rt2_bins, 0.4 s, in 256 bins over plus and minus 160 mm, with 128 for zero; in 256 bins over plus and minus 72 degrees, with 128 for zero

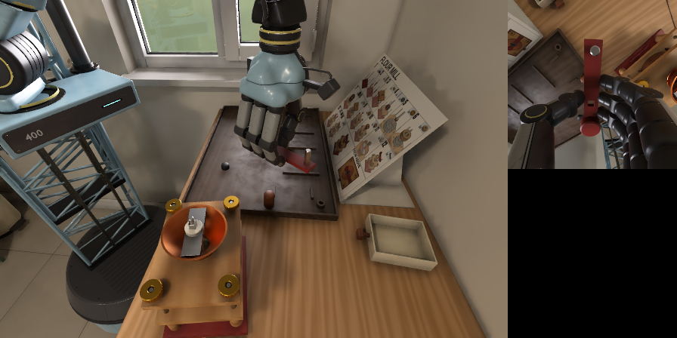R 711 192 1083, 0 -2 -100, -16 -99 2, 18, tips 0 -23 175, 30 18 178, 0 18 178, -30 18 177. Camera 912 -141 1364, -46 60 -66, 81 59 -3

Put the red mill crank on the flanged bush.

0 125 96 143 128 128 106 250 128 128 128 128 128 128 128 128 128 128 128 128
